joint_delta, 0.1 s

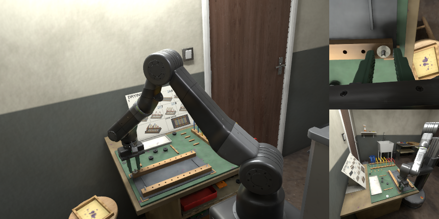R joints -39 51 79 0 50 36, 528 292 57, 0 0 -100, -6 100 0, 29. Torso joints 459. Base. Camera -362 469 690, 86 -35 -37, -41 -91 -10

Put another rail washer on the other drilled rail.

R514502447500552431500 B500500500
